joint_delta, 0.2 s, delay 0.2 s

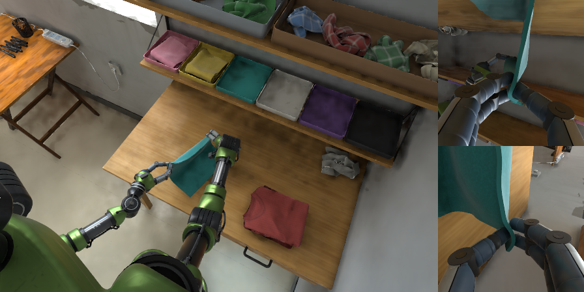R joints -13 31 55 10 -64 -62, 732 39 905, 42 77 -48, -4 55 84, 0, tips 0 -8 146, 12 7 148, -12 7 147. L joints -19 -23 97 -102 -36 15, 505 129 904, 90 -40 -14, 41 91 -1, 0, tips 0 7 146, 12 -4 148, -12 -4 146. Torso joints 687. Base. Camera 120 -305 2017, 45 22 -86, 46 -89 1

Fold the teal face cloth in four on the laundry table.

R490517457495526508500t500518491i500486494m500486493 L541506479448539546500t500482491i500515493m500512494 B500500500
